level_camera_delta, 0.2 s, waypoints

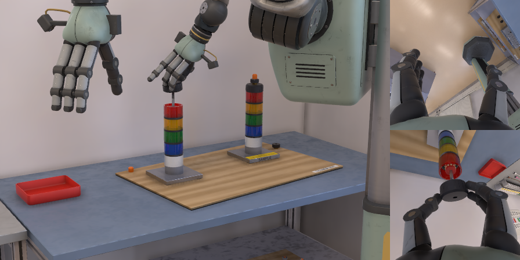R -65 313 1842, -49 85 18, -48 -9 -87, 50, tips 0 -35 145, 23 28 147, 0 32 147, -23 86 142. L -170 203 1069, 0 100 0, 40 0 92, 126, tips 0 76 145, 23 -74 147, 0 -74 147, -23 -74 147. Base. Camera 608, 0 24 97, 100 0 0

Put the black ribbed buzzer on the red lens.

R500506500500499500486t500509498i500493498m500493499r500502498 L500500500 B500500501
